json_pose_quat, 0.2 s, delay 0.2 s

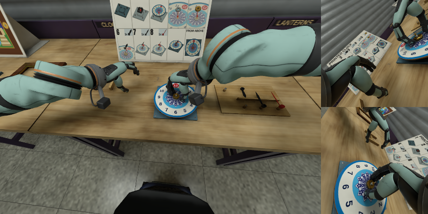R 509 -13 45, 0 -1 -100, 68 74 -1, 31, tips 13 18 104, 20 61 106, 5 61 106. L 549 154 62, 36 -19 -91, -82 41 -41, 60, tips 13 -3 104, 18 -75 105, 4 -75 105. Base. Camera 269 9 334, 54 8 -84, 10 -99 -4
{"right": {"position": [0.509, -0.013, 0.045], "rotation": [0.003, 0.363, 0.932, -0.007], "gripper": 0.031, "thumb": [0.013, 0.018, 0.104], "index": [0.020, 0.061, 0.106], "middle": [0.005, 0.061, 0.106]}, "left": {"position": [0.549, 0.154, 0.062], "rotation": [0.106, -0.512, 0.834, -0.179], "gripper": 0.060, "thumb": [0.013, -0.003, 0.104], "index": [0.018, -0.075, 0.105], "middle": [0.004, -0.075, 0.105]}, "base": [0.000, 0.000, 0.000]}

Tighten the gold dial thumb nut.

{"right": {"position": [0.511, -0.012, 0.045], "rotation": [-0.001, -0.019, 1.000, -0.004], "thumb": [0.013, 0.017, 0.104], "index": [0.020, 0.061, 0.105]}, "left": {"index": [0.018, -0.076, 0.105], "middle": [0.004, -0.074, 0.105]}}
